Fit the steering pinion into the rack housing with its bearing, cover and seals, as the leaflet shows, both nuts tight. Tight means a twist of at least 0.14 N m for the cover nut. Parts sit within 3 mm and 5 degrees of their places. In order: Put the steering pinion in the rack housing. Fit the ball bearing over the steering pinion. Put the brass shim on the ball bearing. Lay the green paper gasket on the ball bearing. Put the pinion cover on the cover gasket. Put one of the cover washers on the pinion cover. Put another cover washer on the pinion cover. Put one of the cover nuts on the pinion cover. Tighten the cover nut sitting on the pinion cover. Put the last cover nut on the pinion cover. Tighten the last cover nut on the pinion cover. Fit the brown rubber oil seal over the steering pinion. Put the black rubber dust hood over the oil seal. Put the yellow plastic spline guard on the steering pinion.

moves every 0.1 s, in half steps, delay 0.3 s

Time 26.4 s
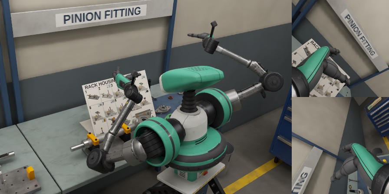C529 R587638679439511579579515559096t515488623i521606624m504606625r487607622l472604602e668663601 L498679635531500595595504469096t515512623i521394624m504394625r487393622l472396602e475744533

hold
R501492498 L503492499e522514510
R503478497e504486512 L503476499e561526526
R506460496e509470518 L505458498502500501500e592522535
R505448498502500501500e508456520 L505446498e599506537
R503444499e503448516 L503444499e594490535
R498450499e504450514 L498450499e583480529
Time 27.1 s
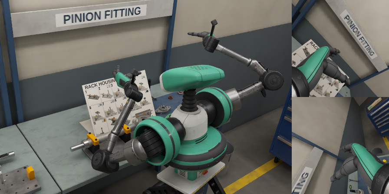C529 R587635679439511578579515559096t515488623i521606624m504606625r487607622l472604602e669662602 L498676635531499595595504469096t515512623i521394624m504394625r487393622l472396602e480746536

R497456501e502452511 L497458501e576476520
R495462502e504454514 L497466503e578474515
R497472503e504458514 L499476504e582476508
R497490503498500499500e502476511 L499490502498500499500e571488510
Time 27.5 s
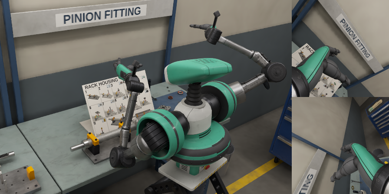C529 R588624678439510579579515559096t515488623i521606624m504606625r487607622l472604602e670653605 L499665634531499595595505469096t515512623i521394624m504394625r487393622l472396602e498745543

Le542498508
R497504501 L497504501
hold
hold
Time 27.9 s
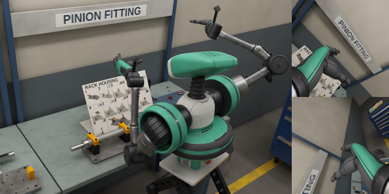C529 R587620679439511579579515559096t515488623i521606624m504606625r487607622l472604602e670644607 L499661635531500595595504469096t515512623i521394624m504394625r487393622l472396602e514740545

hold
B500497501
B499490503
B499480505
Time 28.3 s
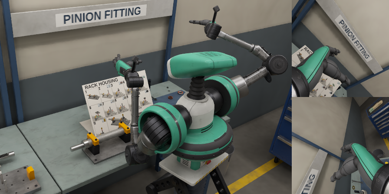C529 R587620679439511579579515559096t515488623i521606624m504606625r487607622l472604602e670645608 L498661635531500595595504469096t515512623i521394624m504394625r487393622l472396602e515741545

B498471508
B498462510
B498456512
B498452513
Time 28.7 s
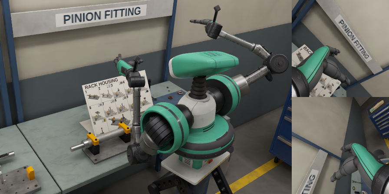C529 R588620681439511578579514560096t515488623i521606624m504606625r487607622l472604602e672645611 L500661637530499595595504470096t515512623i521394624m504394625r487393622l472396602e518741548

B498452513
B498452513
B498456512
B498462511
